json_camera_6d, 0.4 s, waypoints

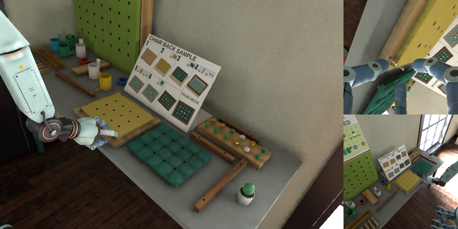R -233 71 919, 48 16 86, 49 -87 -11, 40, tips 0 -28 147, 24 14 146, -24 14 147. Base. Camera 678, 12 -80 -59
{"arm": {"position": [-0.233, 0.071, 0.919], "rotation": [-0.728, -0.473, 0.496, 0.488, -0.866, -0.110], "gripper": 0.040, "thumb": [0.000, -0.028, 0.147], "index": [0.024, 0.014, 0.146], "middle": [-0.024, 0.014, 0.147]}, "base": [0.000, 0.000, 0.000]}

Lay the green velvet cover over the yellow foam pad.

{"arm": {"position": [-0.128, 0.146, 0.845], "rotation": [-0.727, -0.475, 0.495, 0.451, -0.875, -0.178], "gripper": 0.040, "thumb": [0.000, -0.028, 0.147], "index": [0.024, 0.015, 0.146], "middle": [-0.024, 0.014, 0.147]}, "base": [0.000, 0.000, 0.000]}
